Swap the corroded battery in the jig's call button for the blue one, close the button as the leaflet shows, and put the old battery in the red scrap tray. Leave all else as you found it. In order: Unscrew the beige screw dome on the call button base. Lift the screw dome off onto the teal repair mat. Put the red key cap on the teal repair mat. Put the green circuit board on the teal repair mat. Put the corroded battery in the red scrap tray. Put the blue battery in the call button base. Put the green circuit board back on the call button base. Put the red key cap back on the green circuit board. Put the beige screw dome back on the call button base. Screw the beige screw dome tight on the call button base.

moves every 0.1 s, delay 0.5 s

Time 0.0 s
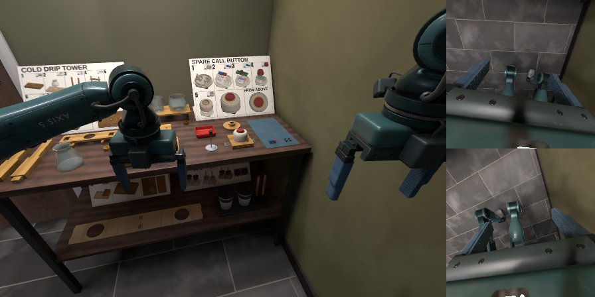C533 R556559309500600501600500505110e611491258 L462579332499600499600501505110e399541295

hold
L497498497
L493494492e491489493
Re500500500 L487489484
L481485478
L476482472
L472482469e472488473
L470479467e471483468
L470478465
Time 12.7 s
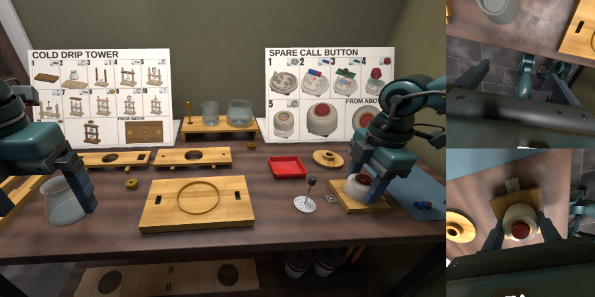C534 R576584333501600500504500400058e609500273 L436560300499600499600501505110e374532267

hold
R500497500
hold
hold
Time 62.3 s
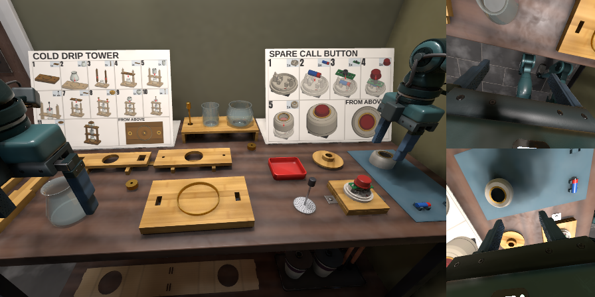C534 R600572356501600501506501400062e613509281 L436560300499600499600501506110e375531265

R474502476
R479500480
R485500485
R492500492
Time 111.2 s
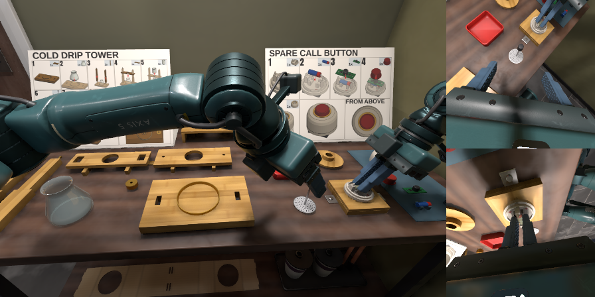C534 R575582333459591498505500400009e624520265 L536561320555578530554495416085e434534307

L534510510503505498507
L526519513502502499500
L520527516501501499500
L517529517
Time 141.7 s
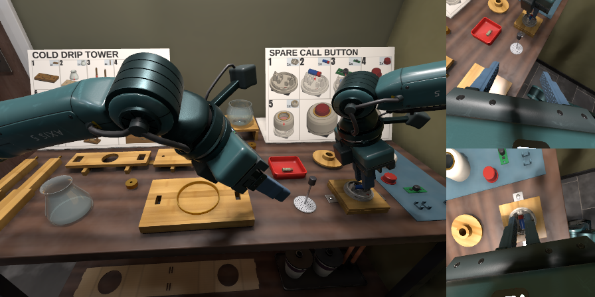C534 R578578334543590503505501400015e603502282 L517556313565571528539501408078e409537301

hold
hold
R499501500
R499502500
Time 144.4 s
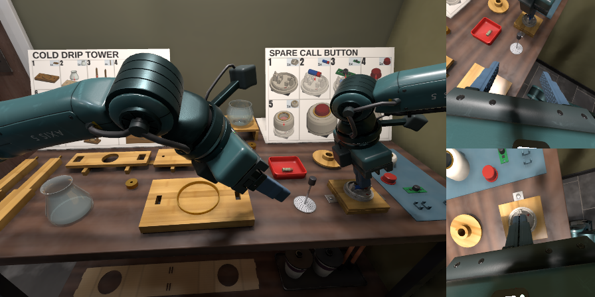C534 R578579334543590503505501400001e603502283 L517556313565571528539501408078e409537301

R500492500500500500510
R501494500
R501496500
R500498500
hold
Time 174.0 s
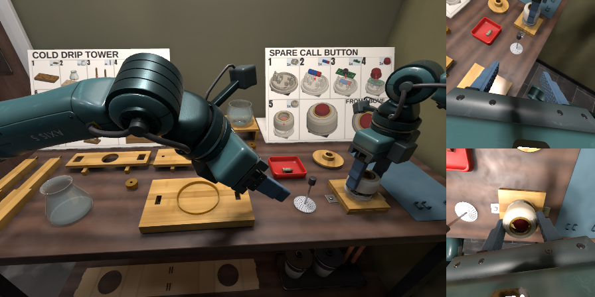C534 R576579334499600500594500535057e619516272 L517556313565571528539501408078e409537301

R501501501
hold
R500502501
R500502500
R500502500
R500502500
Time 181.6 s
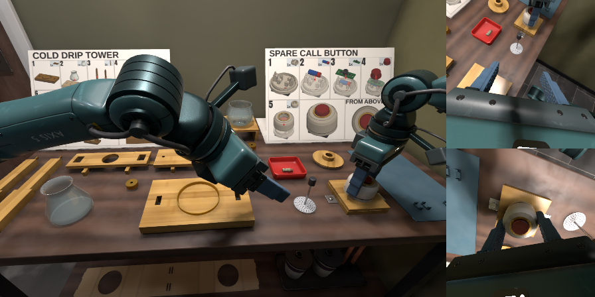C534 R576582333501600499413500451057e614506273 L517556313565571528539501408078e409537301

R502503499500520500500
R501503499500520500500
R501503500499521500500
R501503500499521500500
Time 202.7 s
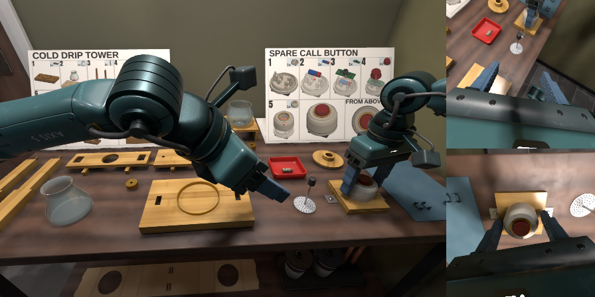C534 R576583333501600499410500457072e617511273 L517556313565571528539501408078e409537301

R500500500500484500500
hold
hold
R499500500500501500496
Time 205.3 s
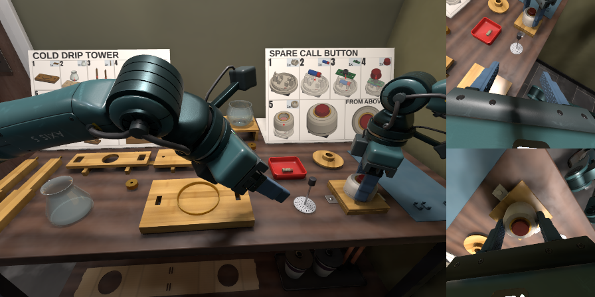C534 R576583333501600500449501414058e617513273 L517556313565571528539501408078e409537301

R500501500500517500500
R500501500500518500500
R500501499500518500500
R500501499500518500500e501501500
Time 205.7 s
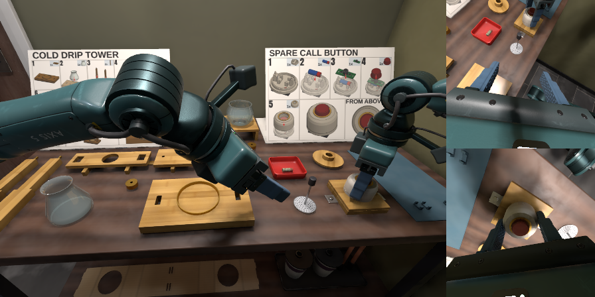C534 R576583333501600500428501431058e617512273 L517556313565571528539501408078e409537301

R500501499500517500500
R501501499499517500500
R500501499499514500500
R500501499500510500500
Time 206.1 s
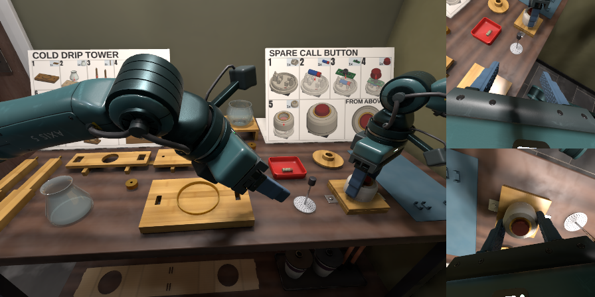C534 R576583333501600500413501452058e616511273 L517556313565571528539501408078e409537301

R500501499500505500500
hold
hold
R500501499500503500500
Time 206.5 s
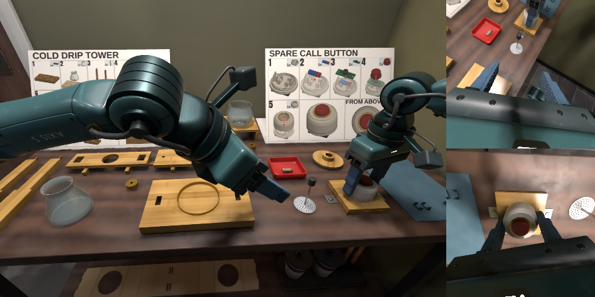C534 R576582334501600499404501473058e617510274 L518555314564571529540501408078e410536300

R500501500500506500500
R500501500499510500500
R501501500499512500500
R500501499500514500500
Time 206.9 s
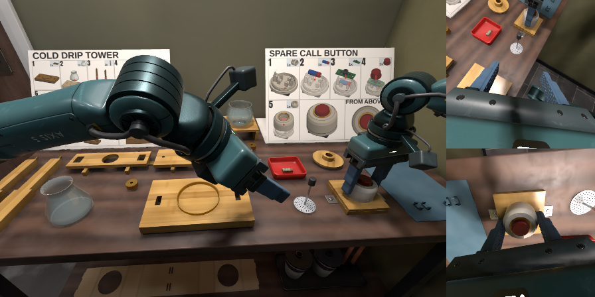C534 R576583333501600500402501478058e616510273 L517556313565571528539501408078e409537301

R500501499500514500500
R500501499500512500500
R500501499500509500500
hold
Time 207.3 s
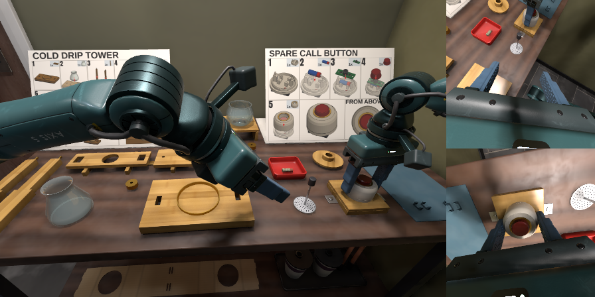C534 R576582334501600499401501490058e617509274 L518555314564571529540501408078e410536300

hold
hold
R500501499500503500500
R500501499500505500500
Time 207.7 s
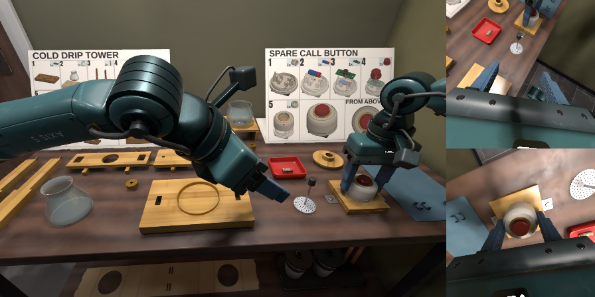C534 R576583333501600500400501508058e615509273 L517556313565571528539501408078e409537301

R500501499499507500500
R500501499499509500500
R500501499500510500500
R499501500500510500500
R499501500500508500500
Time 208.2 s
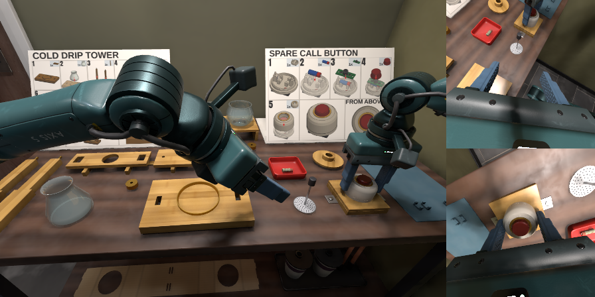C534 R576583333501600500401501511058e615509272 L517556313565571528539501408078e409537301

R500500500500507500500e501503500
hold
hold
hold
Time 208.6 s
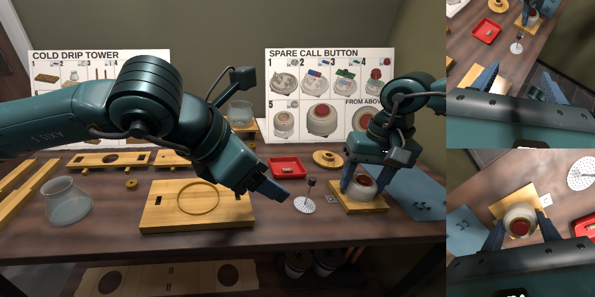C534 R576583333500600500403500523059e615508272 L517556313565571528539501408078e409537301

hold
R500500500500503500500
R500500501500506500500
R500500501500508500500
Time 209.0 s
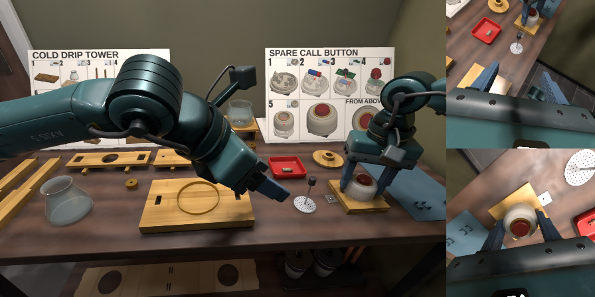C534 R576583333500600499404500529058e615508272 L517556313565571528539501408078e409537301

R500500500500510500500
R500500500500511500500
R500500500500511500500
R500500500500509500500
R500501500500506500500
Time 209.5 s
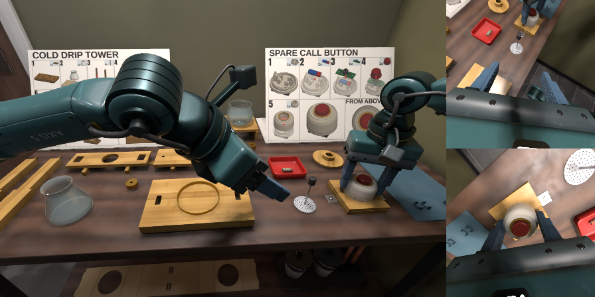C534 R576583333500600499406500533059e615508273 L517556313565571528539501408078e409537301

R500501500500504500500
hold
R500501500500503500500
hold
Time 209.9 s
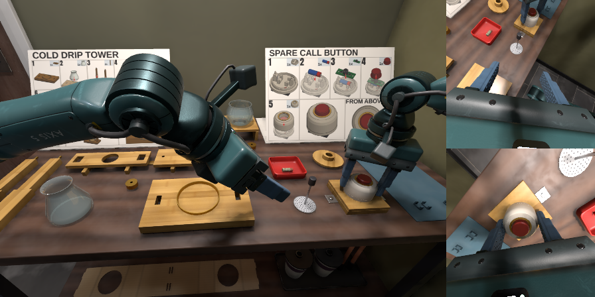C534 R576583333500600499411500545058e614507273 L517556313565571528539501408078e409537301

hold
R500500500500501500490
R500500500500500500517
hold
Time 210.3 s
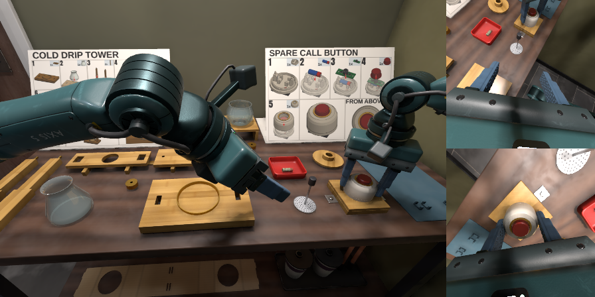C534 R576583333500600499412500547058e614507273 L517556313565571528539501408078e409537301

hold
hold
R500499500
R500494501
R500488501
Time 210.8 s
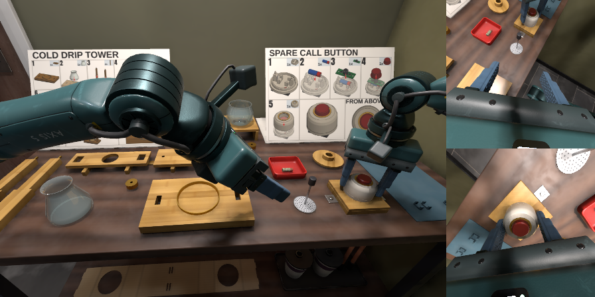C534 R576583333500600499412500547067e614507272 L517556313565571528539501408078e409537301

R500481501
R500476500500500500505
R500475498
R501475495500500500506
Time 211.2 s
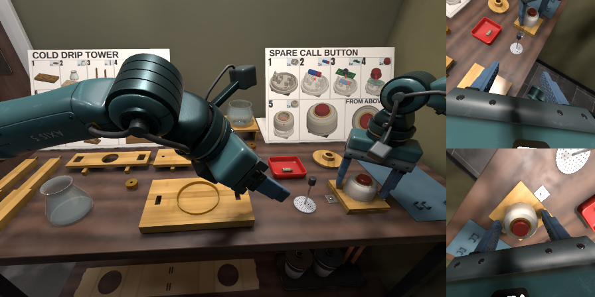C534 R576583333500600499412501548075e614507272 L517556313565571528539501408078e409537301

R501477490
R500478486500500500505
R500479484e506499487
R500480485
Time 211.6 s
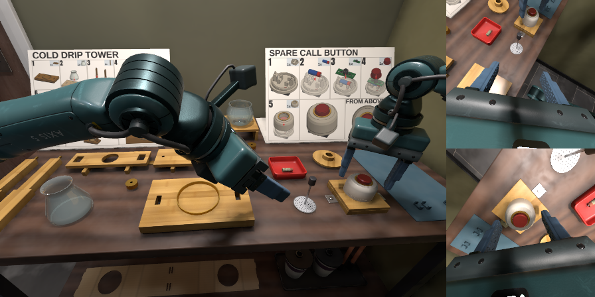C534 R576574333500600499412500548080e614504270 L517556313565571528539501408078e409537301

R500483487
R500488491
R501494495
R501498498499500500505
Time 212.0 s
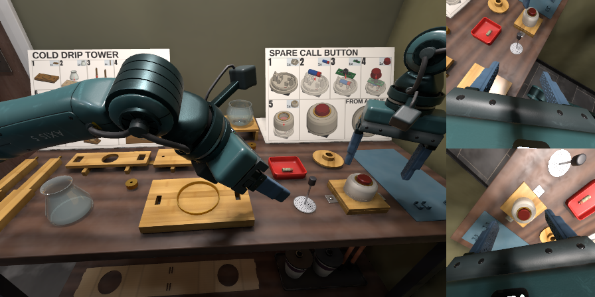C534 R576564329500600500412500548088e616502264 L517556313565571528539501408078e409537301

R500500500
R499500500500500500497
hold
R500500500
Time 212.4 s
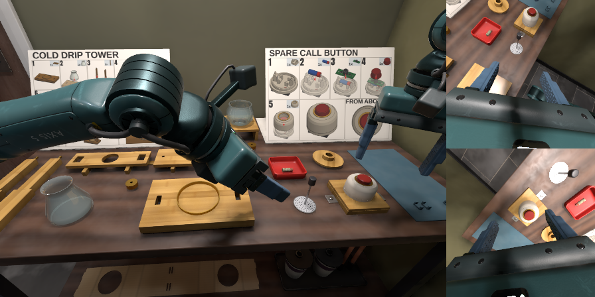C534 R576558324500600500412500548088e617502261 L517556313565571528539501408078e409537301

hold
hold
hold
hold
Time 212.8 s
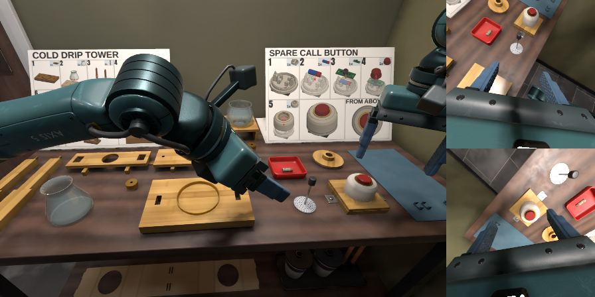C534 R576558323500600499412500548090e617502261 L517556313565571528539501408078e409537301

hold
hold
hold
hold
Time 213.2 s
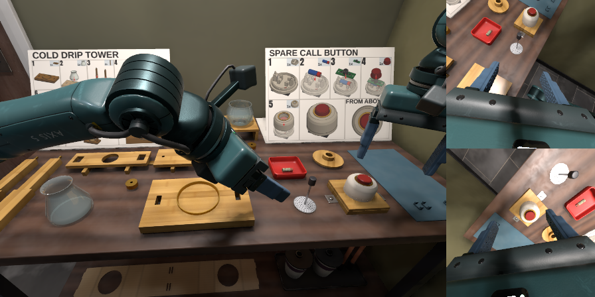C534 R576558324500600499412500548090e617502261 L517556313565571528539501408078e409537301

hold
hold
hold
hold
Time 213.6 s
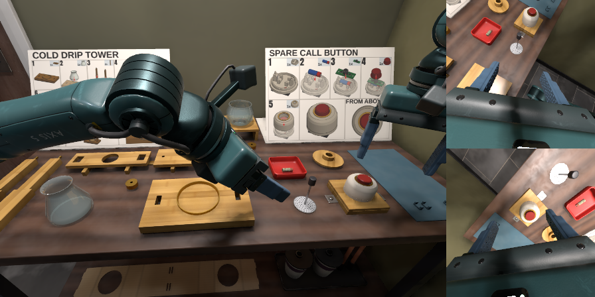C534 R576558324500600499412500548090e617502261 L517556313565571528539501408078e409537301

done
